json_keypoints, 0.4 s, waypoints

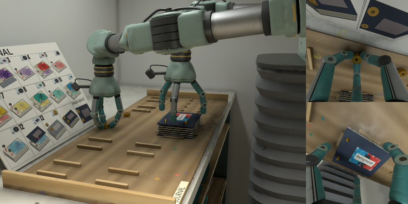R 426 13 73, 0 0 -100, 1 -100 0, 131, tips 0 -73 147, 64 37 147, -63 37 147. L 650 54 25, 0 0 -100, 72 -69 0, 19, tips 0 17 146, 16 -8 146, -15 -9 147. Base. Camera 201 937 325, 31 -92 -23, -95 -32 0
{"right": {"points": [426.0, 13.6, 192.6, 425.3, 88.8, 72.6, 427.1, -61.8, 72.7], "thumb": [0.0, -73.0, 146.9], "index": [63.9, 36.6, 146.7], "middle": [-63.4, 36.9, 147.0]}, "left": {"points": [650.0, 54.0, 144.6, 664.3, 40.6, 24.6, 636.1, 67.8, 24.6], "thumb": [0.0, 17.1, 146.4], "index": [16.3, -8.3, 146.1], "middle": [-14.8, -9.1, 146.8]}, "base": [0.0, 0.0, 0.000]}

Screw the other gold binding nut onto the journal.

{"right": {"points": [426.2, 13.3, 200.4, 425.4, 88.1, 80.3, 427.3, -61.7, 80.5], "thumb": [0.0, -72.6, 147.3], "index": [63.0, 35.4, 146.7], "middle": [-63.5, 36.4, 147.0]}, "left": {"points": [650.2, 54.4, 145.0, 658.9, 46.6, 25.0, 642.1, 62.8, 25.0], "thumb": [0.0, 12.1, 144.4], "index": [9.0, -5.5, 143.1], "middle": [-6.8, -3.1, 142.8]}, "base": [-0.2, 0.0, 0.000]}
